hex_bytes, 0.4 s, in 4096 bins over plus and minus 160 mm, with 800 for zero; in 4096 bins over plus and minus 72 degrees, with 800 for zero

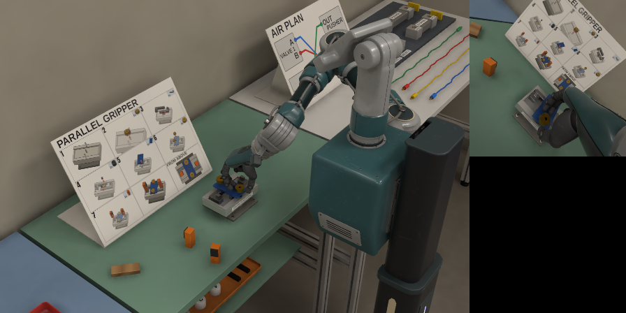R 10 1085 1365, 2 100 0, -90 1 44, 32, tips 15 23 124, 24 70 125, 6 71 125, -10 42 60, -21 39 54. Base. Camera 1162, 0 59 81, 100 0 0

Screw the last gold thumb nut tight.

8057F77FC7F37FC3D6A7E8008008008008008008008008008027ED8418047FD80E800800800
